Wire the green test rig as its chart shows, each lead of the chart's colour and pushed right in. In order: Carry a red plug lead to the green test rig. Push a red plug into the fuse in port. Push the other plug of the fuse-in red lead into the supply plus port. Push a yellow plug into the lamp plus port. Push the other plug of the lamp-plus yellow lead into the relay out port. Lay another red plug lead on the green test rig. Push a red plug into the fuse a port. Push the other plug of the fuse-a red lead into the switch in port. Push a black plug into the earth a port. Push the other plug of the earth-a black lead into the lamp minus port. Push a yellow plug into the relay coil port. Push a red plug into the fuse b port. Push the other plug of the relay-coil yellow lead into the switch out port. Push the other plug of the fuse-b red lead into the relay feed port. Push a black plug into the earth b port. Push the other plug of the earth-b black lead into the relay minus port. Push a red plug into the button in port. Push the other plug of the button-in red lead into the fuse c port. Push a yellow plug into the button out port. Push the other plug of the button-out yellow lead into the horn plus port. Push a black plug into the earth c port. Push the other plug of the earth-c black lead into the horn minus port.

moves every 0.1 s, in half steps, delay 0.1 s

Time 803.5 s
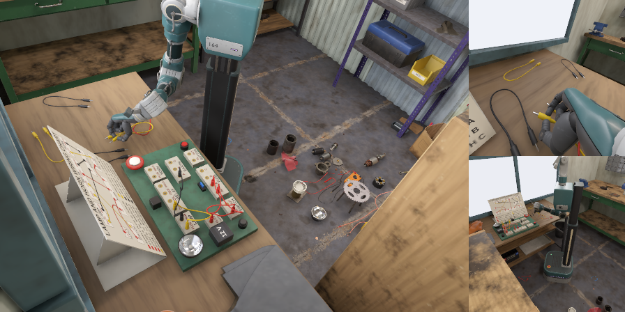C548 R422742481478591464414500552001t518535606i519557608m507545563r490543556l478542551e463724564

R506472500514466497500
R508476499514466497500
R511478496514466497500
R511480494512466498500
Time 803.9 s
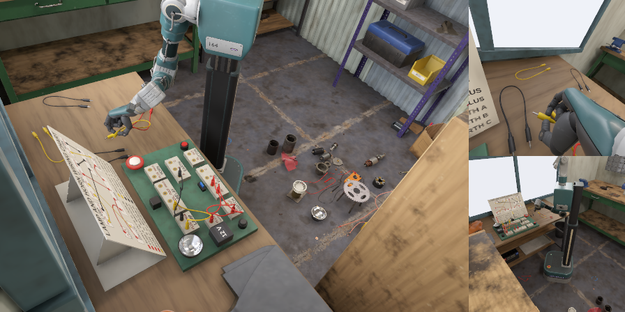C548 R423736481488595470405498531001t518535606i519557608m507545564r490543557l478542552e456723565

R511482494512466498500
R513484495514466497500e461490503
R515484495514466497500
R514486493514466497500
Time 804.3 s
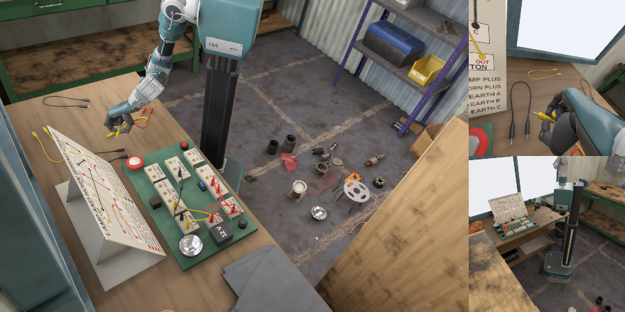C548 R426732480497598478400498504001t518535606i519557608m507545564r490543557l478542552e447720565

R514488493511464496500
R517488494509464497500
R516488497506464500500
R517488494503464501500
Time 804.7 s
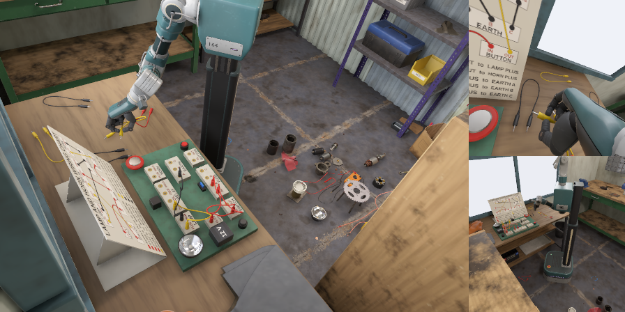C548 R429730479503599486402500479001t518535606i519557608m507545564r490543557l478542552e441718566

R517490494503464501500e465484516
R518490492501464502500
R518492490501462502500
R521492488500462500500
